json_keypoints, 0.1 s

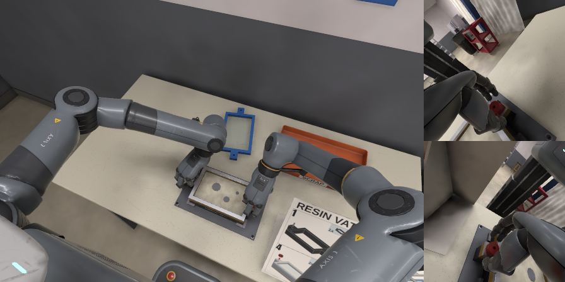R 440 -177 942, 0 0 -100, -98 22 0, 45, tips 17 16 124, 26 78 125, 6 78 124, -13 40 67. L 445 67 941, 0 0 -100, 92 -39 0, 45, tips 17 -16 124, 26 -78 125, 6 -78 124, -13 -40 67. Base. Camera 156 -164 1699, 50 24 -83, 39 -92 -3
{"right": {"points": [440.0, -176.5, 1061.6, 471.7, -184.1, 941.5, 408.1, -169.7, 941.6], "thumb": [16.9, 16.2, 123.6], "index": [26.3, 77.5, 124.9], "middle": [5.6, 78.2, 124.4], "ring": [-13.1, 39.8, 67.1]}, "left": {"points": [445.7, 66.8, 1060.7, 475.4, 53.9, 940.7, 415.3, 79.7, 940.8], "thumb": [17.0, -15.9, 123.6], "index": [26.3, -77.6, 124.9], "middle": [5.6, -78.0, 124.5], "ring": [-13.1, -40.4, 67.0]}, "base": [0.0, 0.0, 0.000]}

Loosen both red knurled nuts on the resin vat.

{"right": {"points": [439.9, -176.5, 1061.4, 470.5, -183.7, 941.4, 409.0, -170.0, 941.4], "thumb": [17.0, 19.5, 123.6], "index": [25.7, 74.7, 124.9], "middle": [5.6, 75.8, 124.4], "ring": [-13.1, 39.8, 67.3]}, "left": {"points": [445.7, 66.8, 1060.9, 474.4, 54.5, 940.8, 416.3, 79.0, 940.9], "thumb": [17.0, -18.9, 123.6], "index": [25.7, -74.7, 124.9], "middle": [5.6, -75.5, 124.4], "ring": [-13.2, -39.7, 66.6]}}
